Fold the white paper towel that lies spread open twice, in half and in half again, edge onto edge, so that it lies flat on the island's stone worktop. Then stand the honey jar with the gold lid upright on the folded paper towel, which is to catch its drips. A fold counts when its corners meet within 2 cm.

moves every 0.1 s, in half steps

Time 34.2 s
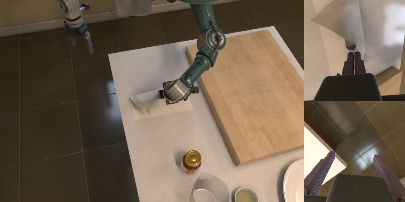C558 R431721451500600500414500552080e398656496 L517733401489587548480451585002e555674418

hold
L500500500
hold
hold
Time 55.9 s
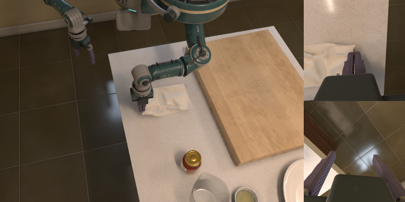C558 R430739451500600500415500552077e398677497 L494744389500600500403500477002e547687413

L560436515498502519500
L570448515496502520500
L576460518496502520500
L582472520499502520500
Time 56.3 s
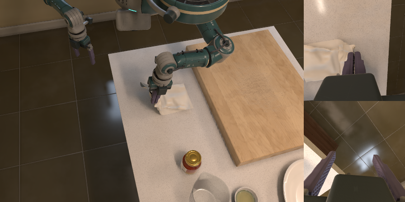C558 R430739451500600500415500552077e398677497 L508731392484599496404484479002e567680418

L585484519499502520500
L585498519496502520500
L582510520496502520500
L579520520496502520500
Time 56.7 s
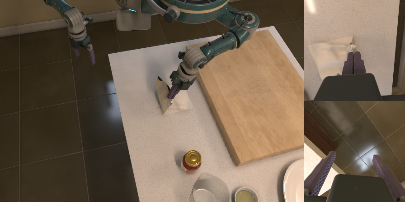C558 R431739451500600500415500552077e398677497 L525730396471596495406471481002e586664432

L574530516496502520500
L568542514495500522500e521458548
L558552511495500522500
L546560509495500519500
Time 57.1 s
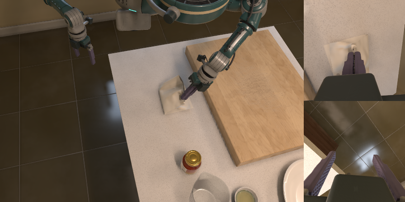C558 R431739451500600500415500552077e398677497 L538738399457590493412457482002e590654442

L538560507495502516500
L522538505
L509514502
hold
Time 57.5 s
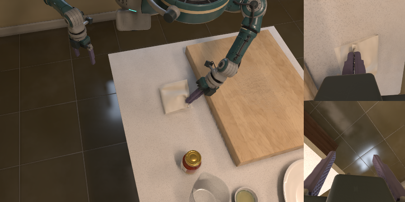C558 R430739451500600500415500552077e398677497 L543746400451587491415450484002e591656442

hold
L499502507500496500500
L498504512500490500500
L500506516500486500500
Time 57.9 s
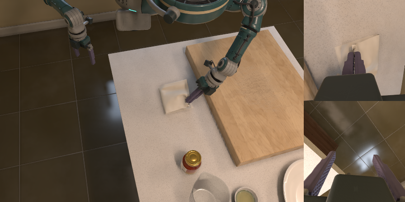C558 R430739451500600500415500552077e398677497 L543746401452587490415450481002e591655443

L499506514500488500500
L500504510
hold
hold
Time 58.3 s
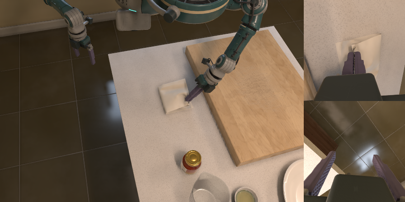C558 R430739451500600500415500552077e398677497 L543747403452587487416451477002e591654444

hold
L500506500500498500515
L502512501501500498522
L507516503505502484500
L515516504508506468500
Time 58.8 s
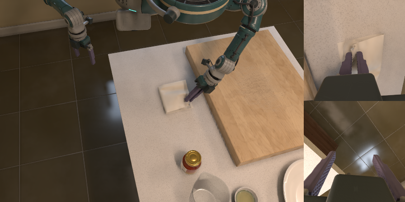C558 R430739451500600500415500552077e398677497 L544749403455589488415454476014e591655442

L513520506512510453500
L510526503513510446500
L510524498511508445500
L509520495506506451500
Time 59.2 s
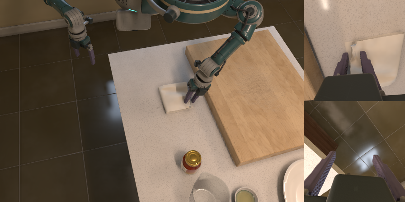C558 R430739451500600500415500552077e398677497 L546753404486599498403486480024e587660435

L511514496505504468500
L511508499501502486506
L512482502
L507454503500500500512
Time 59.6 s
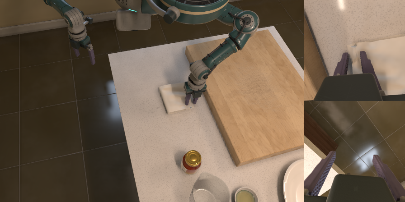C558 R430739451500600500415500552077e398677497 L548754404500600500402500482024e586666433

L503436500
L498440499
L497462500
L499484502
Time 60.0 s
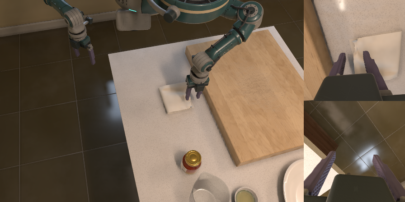C558 R430739451500600500415500552077e398677497 L548743404500600500402500482036e587659435

hold
hold
hold
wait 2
L496512489500500500482
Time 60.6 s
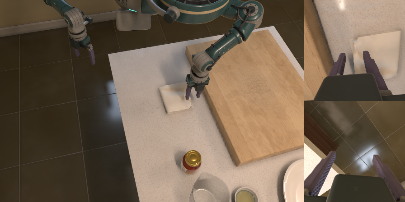C558 R430739451500600500415500552077e398677497 L548743404500600501402500482036e587659435

L495522481500500500470
L497530475
L503534477500500500464
L504534483
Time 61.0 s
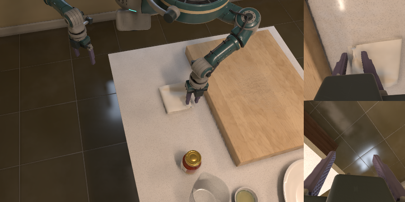C558 R430739451500600500415500552077e398677497 L547748400500600501402500481023e586665432

L505532491
L504528495
L504524498
L506520499
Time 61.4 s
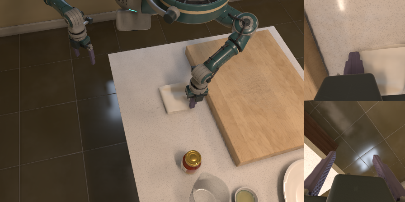C558 R430739451500600500415500552077e398677497 L548754398500600501402500481000e585669431

L504516501
L504510501
L500500500500500500516
L495472503500502500500
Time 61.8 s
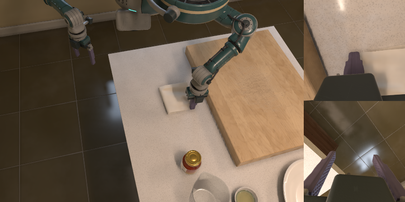C558 R430739451500600500415500552077e398677497 L549756399500600501402500481000e585669431

L486448504500506500528
L477444507500524500500
L466458511500542500539
L456478516500562500500
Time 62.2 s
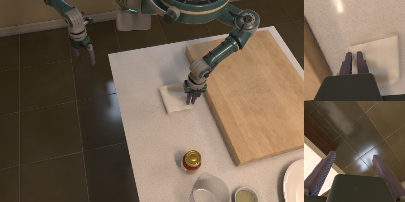C558 R430739451500600500415500552077e398677497 L545746400500600500400500496014e585666432

L453488516500572500537
L451494517500578500500
L451494517500580500530
L451494517502578501500
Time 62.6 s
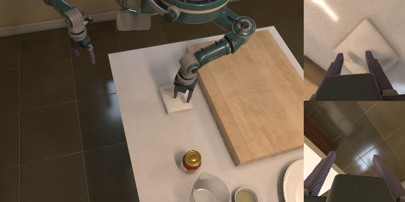C558 R430739451500600500415500552077e398677497 L535744403500600500411500546050e583672429

L451494517502578501523
L451494517500580500500e472530480
L451494517500578500512
L453502516500568500500
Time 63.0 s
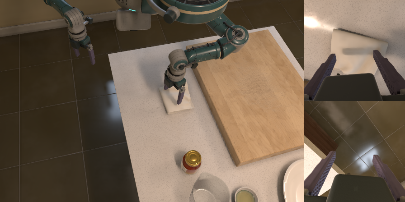C558 R430739451500600500415500552077e398677497 L525743406500600500447500585080e577679425

L457512514502554501500
L466528514502534501500
L475540508
L485548506
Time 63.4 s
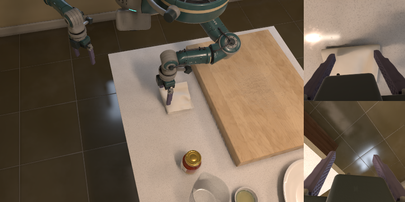C558 R430739451500600500415500552077e398677497 L519748409500600501471499596080e572685423

L493548502
L497538500
L500526500
L500514500
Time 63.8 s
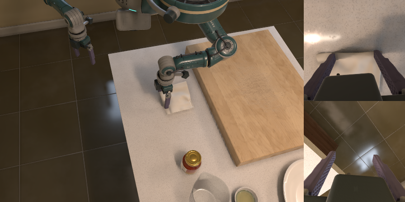C558 R430739451500600500415500552077e398677497 L517755409500600501471499596080e570688424

L500504500
L501484498
L503462497500498500500
L505444491500490500500
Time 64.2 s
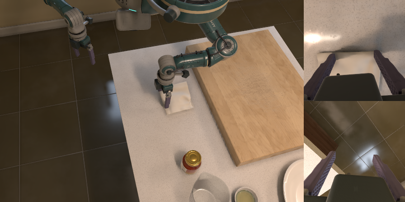C558 R430739451500600500415500552077e398677497 L518752409500600501470499595080e571687424

L509438486500482500500
L514434480500470500500
L516436477500464500500
L511458483500474500500
